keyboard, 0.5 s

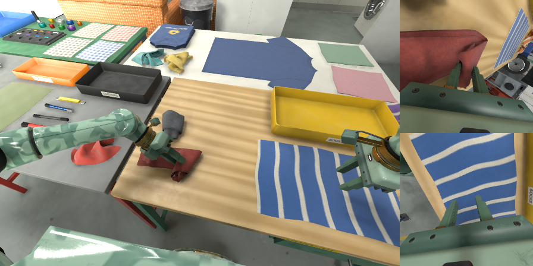R 385 432 186, -6 100 6, 29 -4 96, 40. L -74 521 286, 68 71 -20, 68 -71 -19, 26. Base. Head 10 52. Camera 1405, 0 79 62, 100 0 0

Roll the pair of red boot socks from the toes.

L> d4 r4 s2 x1
